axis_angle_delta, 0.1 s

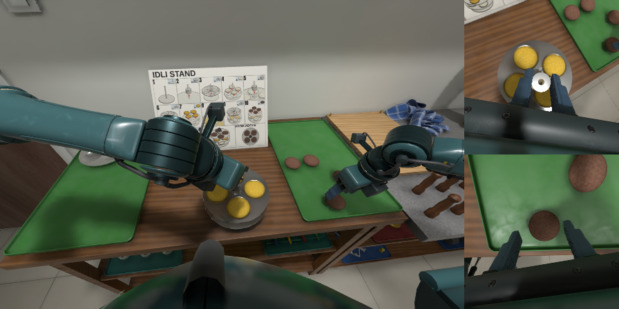R 364 -340 62, 21 4 -98, 17 -98 0, 64. L 373 -35 175, 47 -40 -79, -65 -76 0, 26. Base. Camera 111 -9 479, 72 -8 -69, -11 -99 0

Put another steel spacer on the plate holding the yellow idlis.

right position: 0.0 0.0 0.0
left position: 1.3 -0.9 -0.1; rotation: 0.62 -0.77 0.14 0.1; gripper: 1.8
base: 0.0 0.0 0.0
